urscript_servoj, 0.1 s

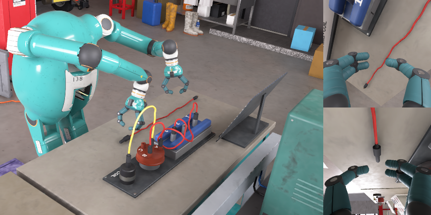R joints 104 14 -104 78 99 -85 81, 419 -15 64, 0 -41 -91, 100 0 0, 33, tips 0 -26 130, 12 24 131, -12 24 131. L joints 37 60 -17 116 59 -101 68, 454 323 134, 30 2 -96, -86 -44 -28, 33, tips 0 26 129, 12 -24 130, -12 -24 131. Torso joints 485. Base. Camera 1305 -1166 922, -47 76 -45, 82 57 10
servoj([1.8172, 0.2515, -1.8130, 1.3538, 1.7298, -1.4846, 1.4092]) # right
rq_move(189) # right
set_thumb([0.000, -0.026, 0.130]) # right
set_index([0.012, 0.024, 0.131]) # right
set_middle([-0.012, 0.024, 0.131]) # right
servoj([0.6425, 1.0414, -0.2982, 2.0331, 1.0305, -1.7583, 1.1828]) # left
rq_move(189) # left
set_thumb([0.000, 0.026, 0.129]) # left
set_index([0.012, -0.024, 0.130]) # left
set_middle([-0.012, -0.024, 0.131]) # left
set_torso([0.485])
set_base([0.000, 0.000, 0.0000])

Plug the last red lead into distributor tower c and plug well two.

servoj([1.8130, 0.2491, -1.8115, 1.3476, 1.7299, -1.4826, 1.4092]) # right
set_thumb([0.000, -0.026, 0.131]) # right
servoj([0.6214, 1.1417, -0.3025, 1.9286, 1.0792, -1.7535, 0.9524]) # left
set_base([0.000, 0.000, 0.0001])
